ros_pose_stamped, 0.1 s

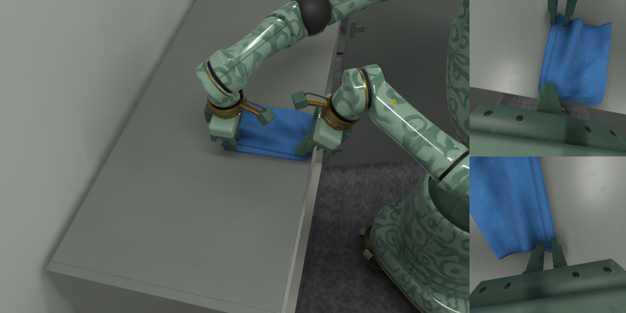R 610 -272 868, -11 -11 -99, 70 70 -15, 16. L 504 -170 872, 33 -34 -88, -71 -70 1, 0. Camera 914 337 1613, -29 -58 -76, -86 50 -6
right_pose: {position: {x: 0.6105, y: -0.2722, z: 0.8683}, orientation: {x: -0.380, y: -0.922, z: 0.071, w: 0.030}}
right_gripper: {position: 0.0158}
left_pose: {position: {x: 0.5036, y: -0.1697, z: 0.8721}, orientation: {x: 0.895, y: -0.374, z: 0.223, w: 0.098}}
left_gripper: {position: 0.0000}

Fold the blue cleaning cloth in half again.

right_pose: {position: {x: 0.6103, y: -0.2731, z: 0.8796}, orientation: {x: -0.380, y: -0.922, z: 0.072, w: 0.029}}
left_pose: {position: {x: 0.5102, y: -0.1705, z: 0.8820}, orientation: {x: 0.895, y: -0.374, z: 0.222, w: 0.097}}
